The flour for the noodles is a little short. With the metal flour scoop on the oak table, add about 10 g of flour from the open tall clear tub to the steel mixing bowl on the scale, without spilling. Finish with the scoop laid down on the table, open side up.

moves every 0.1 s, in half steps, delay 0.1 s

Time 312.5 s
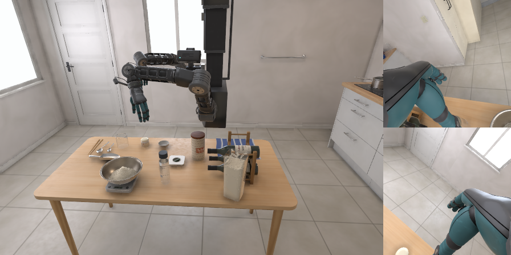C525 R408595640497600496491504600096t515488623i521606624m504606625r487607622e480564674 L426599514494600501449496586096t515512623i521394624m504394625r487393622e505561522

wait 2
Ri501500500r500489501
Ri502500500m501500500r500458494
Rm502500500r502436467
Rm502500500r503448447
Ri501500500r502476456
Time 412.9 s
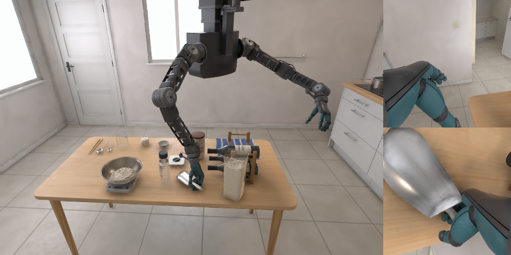C525 R493707499472550418561576525021t515529624i523564624m507567625r490540565e459580525 L662625529458589481487515598096t515512623i521394624m504394625r487393622e659577648

Ri501503502m500501501e473514527
R501502501e471514528
Rm500500501e474514528
Rm500499500e474514528
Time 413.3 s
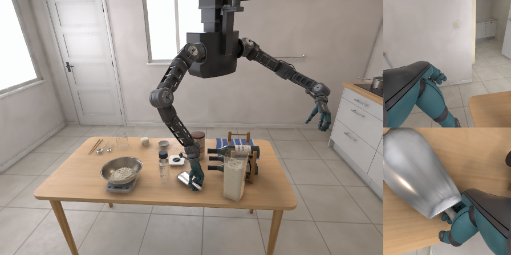C525 R493707500472550418561575525022t515529624i524564626m507567626r490540566e453583530 L662625529458589481487515598096t515512623i521394624m504394625r487393622e659577648

Re476516529
R500502500m500499499e477516531
R501502499i500503500m500499499e479516532
Rm500499499e480516533
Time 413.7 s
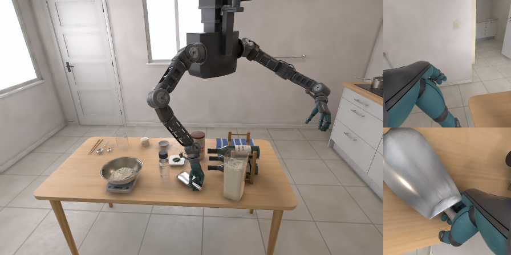C525 R493707500472550418561575525021t515529624i524564626m507566626r490540566e449586536 L662625529458589481487515598096t515512623i521394624m504394625r487393622e659577648

Re482516535
R503500500e483516536
Re484518537
R503500500500498500500e486518539
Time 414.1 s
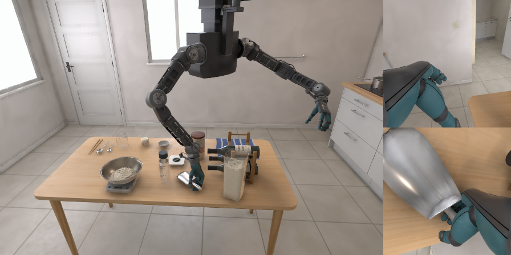C525 R494707499472550418561575525021t515529624i524564625m507565625r490540566e445589543 L662625529458589481487515598096t515512623i521394624m504394625r487393622e659577648

Rt500491500i500513500m500509500e487516534
R500500503503500500500t500487501i500519500m500515500
R502500504510502498500i500521499e494500503
R506502508518504495500t500494500i500521499m500512500
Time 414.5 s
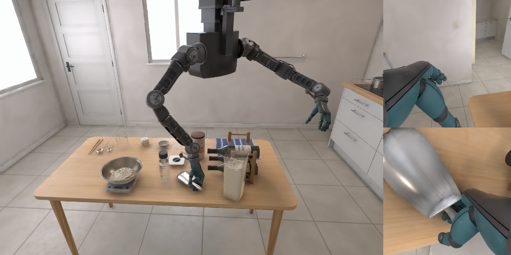C525 R493706499472551419560575526035t515520625i523569625m506571625r490540566e443590547 L662625529458589481487515598096t515512623i521394624m504394625r487393622e659577648

R510504512527504495500i501519500m500510501
R508504515532506495500i501518501
R506504517537506493500i502518501m500507501
R505504518539506493500
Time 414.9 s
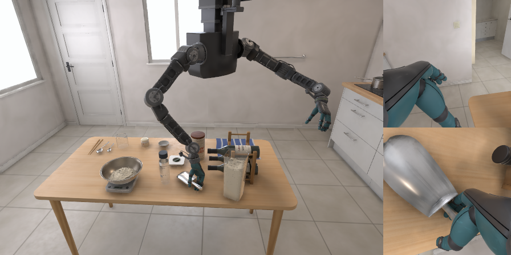C525 R494706500472566430565567537046t515517624i522576624m506580625r490540566e443585541 L662625528458589481487515598096t515512623i521394624m504394625r487393622e659577648

R503504517541506494500i503517500m500502500
R502504515541508494500m500499500
R501502514538508494500i504515501m500496500
R503500514537508493500m500495500
